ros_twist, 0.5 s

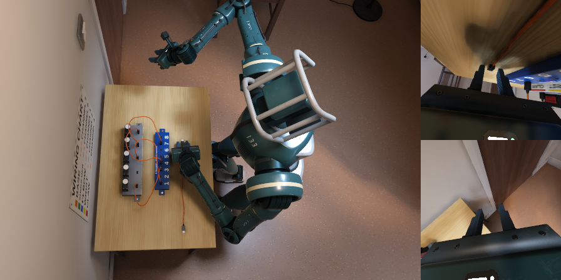R 436 -411 166, 58 -40 -71, -56 -83 1, 34. L 318 -71 19, 7 -70 -71, 99 10 0, 28. Base. Camera 423 465 1505, -14 -35 -93, -99 5 13

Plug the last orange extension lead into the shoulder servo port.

right_twist: {linear: {x: 0.000, y: 0.000, z: 0.000}, angular: {x: 0.00, y: 0.00, z: 0.00}}
right_gripper: {position: 0.034}
left_twist: {linear: {x: 0.000, y: 0.002, z: -0.006}, angular: {x: 0.06, y: 0.00, z: 0.00}}
left_gripper: {position: 0.000}
cmd_vel: {linear: {x: 0.000, y: 0.000}, angular: {z: 0.000}}
